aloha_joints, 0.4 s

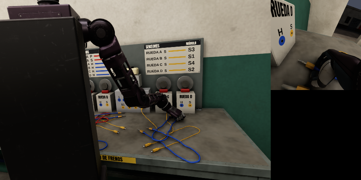R joints 9 19 33 60 -33 -64 117, 336 -565 -2, 32 -28 -90, -66 -75 0, 14, tips 14 21 91, 14 58 92, 5 36 62, -8 34 56, -18 33 50. Torso joints 883. Base. Camera -543 -204 423, 97 -11 -22, -13 -99 -7
[0.162, 0.325, 0.572, 1.053, -0.581, -1.110, 2.043, 0.17, 0.014, 0.021, 0.091, 0.014, 0.058, 0.092, 0.005, 0.036, 0.062, -0.008, 0.034, 0.056, -0.018, 0.033, 0.050, 0.883, 0.000, 0.000, 0.000]

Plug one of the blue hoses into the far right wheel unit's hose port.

[0.162, 0.326, 0.571, 1.049, -0.582, -1.107, 2.045, 0.08, 0.014, 0.026, 0.091, 0.014, 0.053, 0.092, 0.005, 0.036, 0.062, -0.008, 0.034, 0.056, -0.018, 0.033, 0.050, 0.883, 0.000, 0.000, 0.000]
